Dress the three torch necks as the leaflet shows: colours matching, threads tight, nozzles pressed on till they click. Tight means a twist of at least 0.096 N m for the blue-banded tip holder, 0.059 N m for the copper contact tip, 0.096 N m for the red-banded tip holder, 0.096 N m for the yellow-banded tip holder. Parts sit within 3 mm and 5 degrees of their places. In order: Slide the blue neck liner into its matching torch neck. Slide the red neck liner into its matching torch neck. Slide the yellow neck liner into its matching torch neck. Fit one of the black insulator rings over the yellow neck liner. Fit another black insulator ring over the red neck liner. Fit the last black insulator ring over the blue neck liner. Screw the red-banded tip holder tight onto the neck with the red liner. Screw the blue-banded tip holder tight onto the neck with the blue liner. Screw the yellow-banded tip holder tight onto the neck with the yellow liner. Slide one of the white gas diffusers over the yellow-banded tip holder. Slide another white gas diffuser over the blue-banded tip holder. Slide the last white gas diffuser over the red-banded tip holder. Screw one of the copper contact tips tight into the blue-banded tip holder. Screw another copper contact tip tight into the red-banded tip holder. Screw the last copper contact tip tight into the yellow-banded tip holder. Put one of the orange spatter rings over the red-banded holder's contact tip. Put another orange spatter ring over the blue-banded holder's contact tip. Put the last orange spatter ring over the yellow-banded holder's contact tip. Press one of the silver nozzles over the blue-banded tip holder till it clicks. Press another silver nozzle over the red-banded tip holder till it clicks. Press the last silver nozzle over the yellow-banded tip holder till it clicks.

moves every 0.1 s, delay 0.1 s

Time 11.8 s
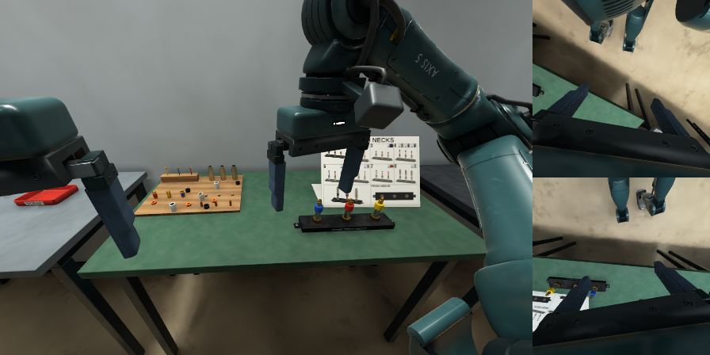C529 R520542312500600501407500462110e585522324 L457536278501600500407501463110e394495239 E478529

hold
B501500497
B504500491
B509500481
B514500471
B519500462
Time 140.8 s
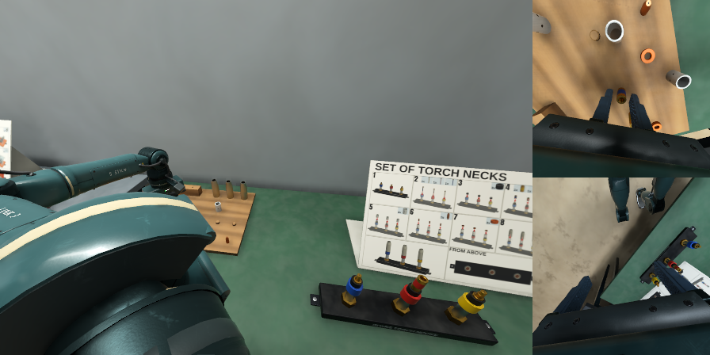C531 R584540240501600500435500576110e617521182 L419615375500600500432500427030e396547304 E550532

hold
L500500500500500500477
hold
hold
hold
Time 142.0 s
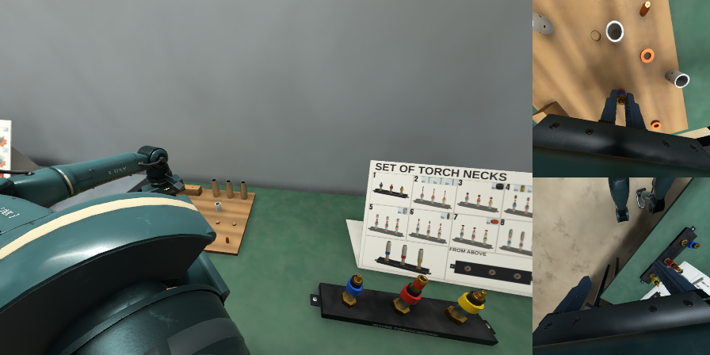C531 R584540240501600500435500576110e617521182 L419611375500600500432500427015e396547303 E550532

L499481500
L500487500
L500494500
hold
L500500500
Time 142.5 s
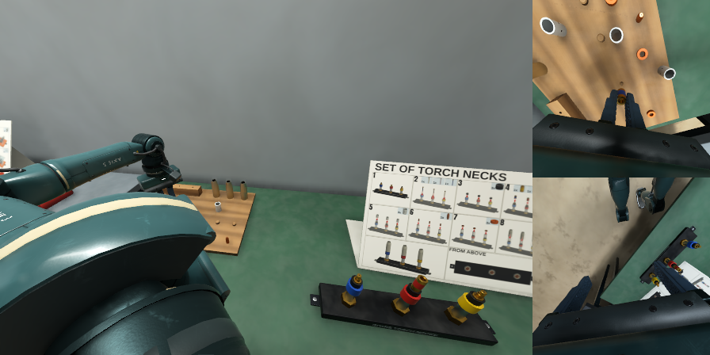C531 R584541240501600500435500576110e617521182 L419604375500600500432500427015e396546303 E550532

hold
L502499499500499500500
L510498495500492500500
L520496489500484500500
L532493483500480500500e499501497
L541491478500480500500e500500500
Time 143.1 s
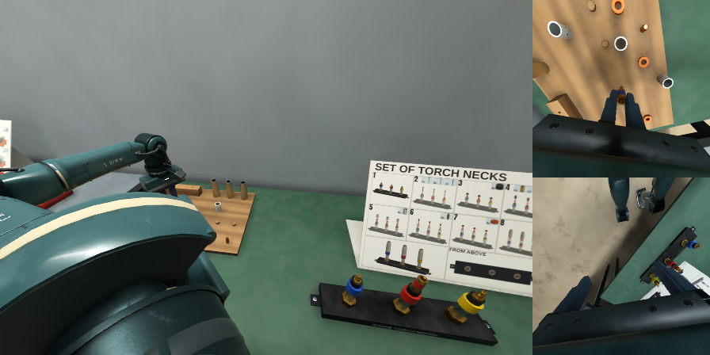C531 R584540240501600500435500576110e617521182 L425603372500600500444500417015e395546302 E550532

L546491476499480500500e500500502
L547491475499480499500e503500508
L548490475500479499500e504500511
L548490474500479500500e505499515
L547491474499480500500e508500520
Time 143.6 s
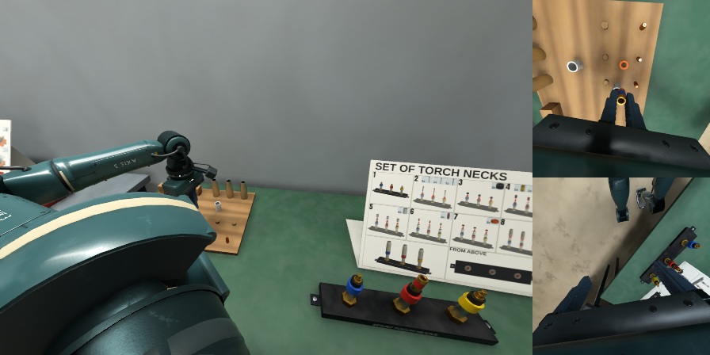C531 R584540240501600500435500576110e617521183 L446598361500600501474500404015e396545304 E550532

L547491474499480499500e510499524
L547490475500479499500e515500529
L547490475500479500500
L547490475499479500500
L547491475499479499500
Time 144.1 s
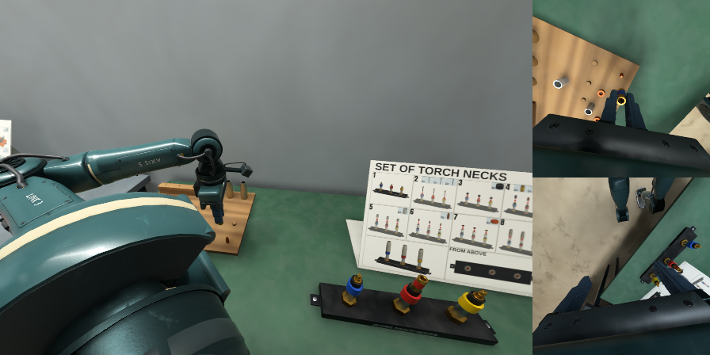C531 R584540240501600500435500576110e617521183 L471593348499600501510501401015e403545318 E550532

L547491475500479499500
L547491475500479500500
L547491475500479500500
L547491475499479500500
L547490476500479499500
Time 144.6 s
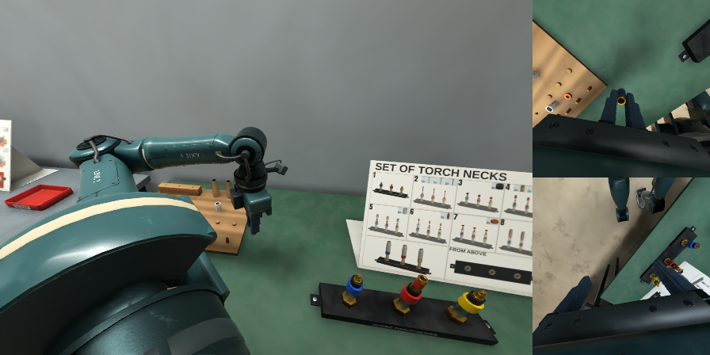C531 R584540240501600500435500576110e617521182 L497588335499600500546501411015e422544340 E550532

L547490476500479499500e560492528
L547491475500479500500e564489523
L547491476500479500500
L547491475500479499500
L547490476500480499500
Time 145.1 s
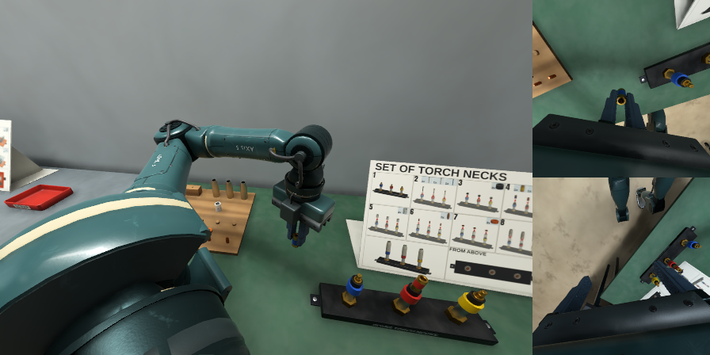C531 R584540240501600500435501576110e617521183 L524583320499600500578501437015e462539356 E550532

L547491476500480499500
L547493476500479499500e556487494
L541500479500479499500
L531506484500481500500
L517511491500488500500
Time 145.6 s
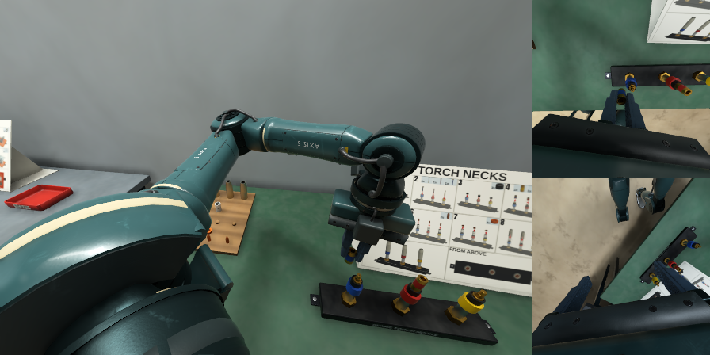C531 R584540240501600500435500576110e617521183 L547580308500600500595500469015e489535353 E550532

L506512497
L500508500
hold
hold
hold
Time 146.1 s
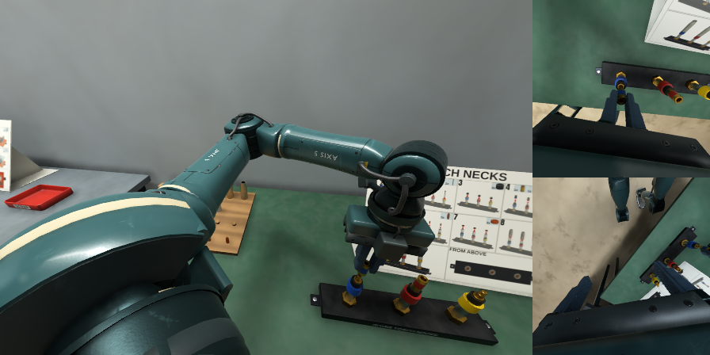C531 R584540240501600500435500576110e617521182 L550584307500600500597500476015e491536353 E550532

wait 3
L500504500
L499508500
L499511500
L500510500
L500508500
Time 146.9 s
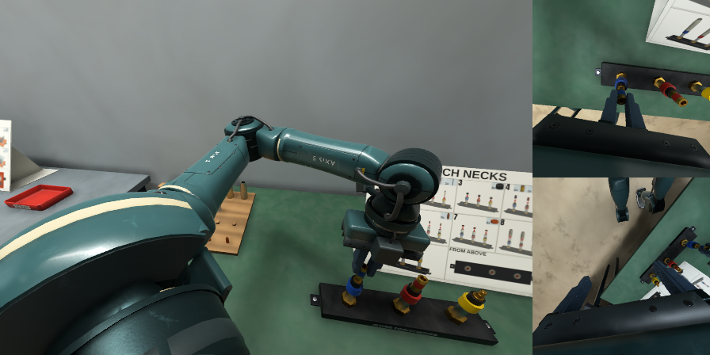C531 R584540240501600500435500576110e617521182 L550588307500600500597500476015e491538353 E550532

L500505500
hold
hold
hold
L500500500500523500500
L500501500500545500500
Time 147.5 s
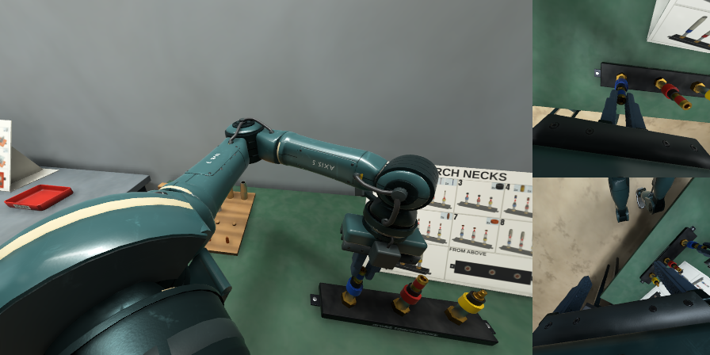C531 R584540240501600500435500576110e617521182 L550589307500600500597500476015e491539353 E550532

L500502500500556500500
L500501500500556500500
L500502500500557500500
L500502500500557500500e501501499
L500502500500557501500
